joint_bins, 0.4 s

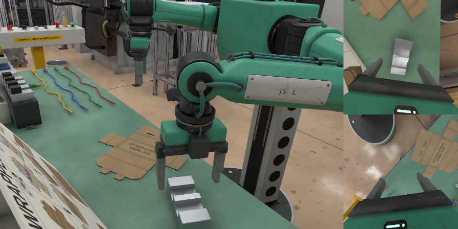R joints 96 5 -85 85 96 -96 102, 548 96 156, -1 -1 -100, 36 93 -1, 91. L joints 86 73 -84 94 89 -92 -77, 563 514 76, 0 0 -100, -99 13 0, 101. Torso joints 580. Camera 759 894 416, -34 -84 -43, -93 35 5

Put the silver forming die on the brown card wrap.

120 93 122 54 116 136 127 195 125 129 127 130 126 132 129 225 128
